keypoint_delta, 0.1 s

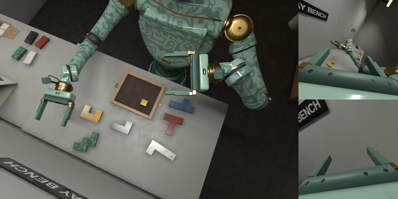R -381 688 127, -23 0 -97, -96 15 23, 110. L 67 511 244, -100 7 0, -1 -24 97, 110. Base. Camera 1823, 1 96 30, 100 -1 0

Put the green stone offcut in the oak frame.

R529529469515567508517580508 L500500500500500501500500501 B500500500
